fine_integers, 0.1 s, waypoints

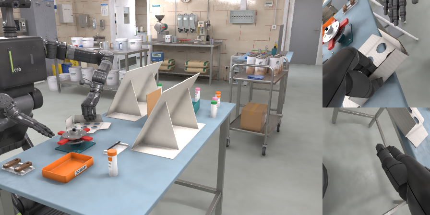R 272 -158 832, -6 -7 -100, 64 77 -9, 30, tips 55 104 74, 27 143 97, 4 154 102, -17 142 101, -40 124 84. L 422 91 886, -1 0 -100, -19 98 0, 0, tips 17 -44 123, 20 -56 125, 3 -52 124, -12 -48 121, -27 -51 109. Base. Camera 1470 -910 1380, -49 82 -30, 86 52 -1
27207,-15814,83218,-10544,-29222,1268,2951,5520,10382,7399,2687,14315,9651,418,15352,10198,-1732,14195,10134,-4025,12427,8377,42225,9087,88635,3056,-31185,-7,0,1695,-4441,12277,2008,-5569,12542,342,-5190,12389,-1227,-4800,12090,-2733,-5114,10909,0,0,0

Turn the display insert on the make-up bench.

27179,-15783,83259,-10664,-29206,1220,2954,5542,10367,7477,2692,14320,9643,411,15349,10203,-1733,14502,9724,-4067,12472,8382,42868,9227,88663,1458,-31308,-36,0,1914,-8042,9978,1929,-2830,11099,510,-4232,11829,-1156,-4443,11918,-2704,-5210,10907,20,-58,1
